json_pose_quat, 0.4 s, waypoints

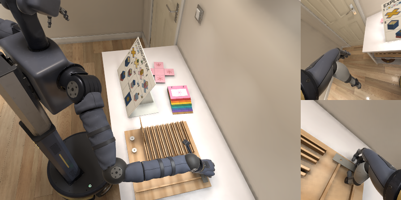R 308 -731 13, 0 0 -100, 81 -59 1, 22, tips 17 21 107, 17 73 108, 6 44 74, -10 40 66, -22 39 60. L 317 374 342, 0 0 -100, -100 0 0, 96, tips 15 12 123, 21 -106 124, 4 -106 125, -13 -107 122, -28 -104 102. Base. Camera -168 -729 1002, 50 38 -78, 66 -75 6
{"right": {"position": [0.308, -0.731, 0.013], "rotation": [0.003, 0.890, 0.455, 0.001], "gripper": 0.022, "thumb": [0.017, 0.021, 0.107], "index": [0.017, 0.073, 0.108], "middle": [0.006, 0.044, 0.074], "ring": [-0.010, 0.040, 0.066], "little": [-0.022, 0.039, 0.060]}, "left": {"position": [0.317, 0.374, 0.342], "rotation": [0.000, -0.707, 0.707, 0.000], "gripper": 0.096, "thumb": [0.015, 0.012, 0.123], "index": [0.021, -0.106, 0.124], "middle": [0.004, -0.106, 0.125], "ring": [-0.013, -0.107, 0.122], "little": [-0.028, -0.104, 0.102]}, "base": [0.000, 0.000, 0.000]}

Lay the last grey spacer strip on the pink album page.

{"right": {"position": [0.307, -0.731, 0.011], "little": [-0.021, 0.039, 0.060]}}
